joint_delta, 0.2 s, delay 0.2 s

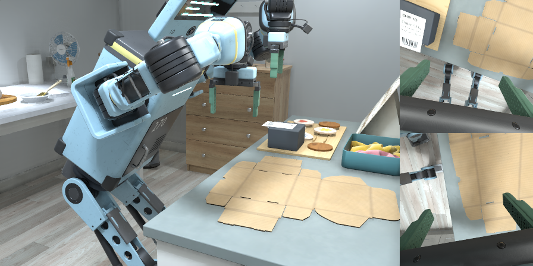R joints 146 39 -85 120 118 -98 -6, 383 -140 212, 0 0 -100, 100 0 0, 110. L joints 142 17 -71 85 -70 115 -104, 468 62 303, 0 0 -100, 0 -100 0, 110. Torso joints 354. Base. Camera 642 -1203 447, -31 91 -27, 95 32 1

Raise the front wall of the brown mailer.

R501498500500500500502500 L500502501502501500500500 B519458482
